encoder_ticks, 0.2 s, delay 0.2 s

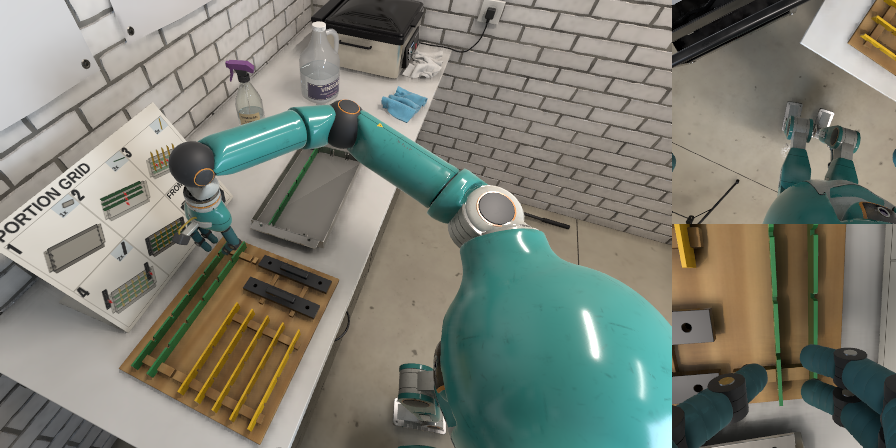R joints 122 64 -73 83 95 -95 64, 612 -208 120, 9 -2 -100, 95 -29 9, 19, tips 0 -19 146, 12 18 146, -12 18 146. L joints 168 84 -87 104 -45 116 -15, 367 236 355, 0 0 -100, 19 -98 0, 126, tips 0 75 145, 12 -74 147, -12 -74 147. Torso joints 327. Base. Camera 332 183 730, 5 -62 -79, -99 -10 2
3431,2777,1221,2994,3126,969,2772,19,0,-19,146,12,18,146,-12,18,146,3964,3007,1056,3236,1531,3365,1880,126,0,75,145,12,-74,147,-12,-74,147,327,0,0,2048

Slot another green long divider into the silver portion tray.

3428,2662,1213,2914,3090,984,2808,19,0,-19,146,12,17,146,-12,18,146,3964,3006,1056,3236,1531,3365,1880,126,0,75,145,12,-74,147,-12,-74,147,327,0,0,2048
